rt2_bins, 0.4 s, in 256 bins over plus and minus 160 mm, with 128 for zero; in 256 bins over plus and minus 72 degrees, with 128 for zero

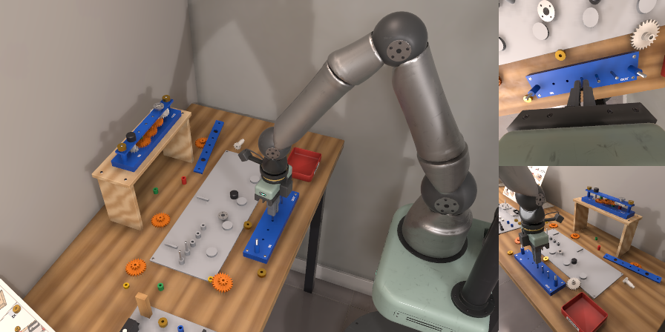R 431 64 56, 0 0 -100, -12 -99 0, 4. Camera 122 903 1025, 30 -67 -67, -92 -39 -2

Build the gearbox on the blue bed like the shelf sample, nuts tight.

0 128 128 125 129 129 137 255
